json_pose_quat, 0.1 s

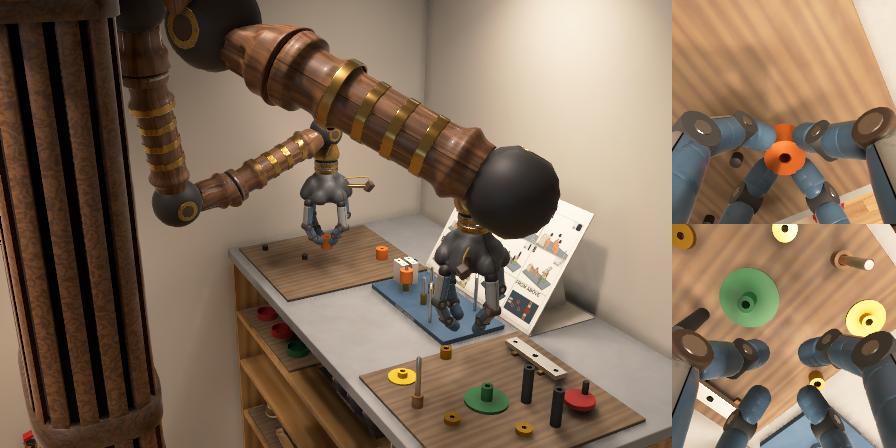R 541 -235 161, 0 0 -100, 0 100 0, 40, tips 0 -30 179, 30 0 179, 0 30 179, -30 0 179. L 547 382 99, 0 1 -100, 24 -97 -1, 24, tips 0 23 176, 22 0 176, 0 -21 175, -22 0 175. Base. Camera -222 -1219 826, 42 83 -36, 89 -45 -1
{"right": {"position": [0.541, -0.235, 0.161], "rotation": [0.001, 0.000, -1.000, 0.000], "gripper": 0.040, "thumb": [0.000, -0.030, 0.179], "index": [0.030, 0.000, 0.179], "middle": [0.000, 0.030, 0.179], "ring": [-0.030, 0.000, 0.179]}, "left": {"position": [0.547, 0.382, 0.099], "rotation": [0.006, -0.993, -0.119, 0.001], "gripper": 0.024, "thumb": [0.000, 0.023, 0.176], "index": [0.022, 0.000, 0.176], "middle": [0.000, -0.021, 0.175], "ring": [-0.022, 0.000, 0.175]}, "base": [0.000, 0.000, 0.000]}

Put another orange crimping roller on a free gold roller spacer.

{"right": {"gripper": 0.039, "index": [0.029, 0.000, 0.179], "middle": [0.000, 0.029, 0.179], "ring": [-0.029, 0.000, 0.179]}, "left": {"position": [0.575, 0.336, 0.107], "rotation": [0.002, -0.996, -0.086, 0.001], "gripper": 0.010, "thumb": [0.000, 0.005, 0.164], "index": [-0.006, 0.000, 0.157], "middle": [0.000, 0.007, 0.157], "ring": [0.007, 0.000, 0.157]}}
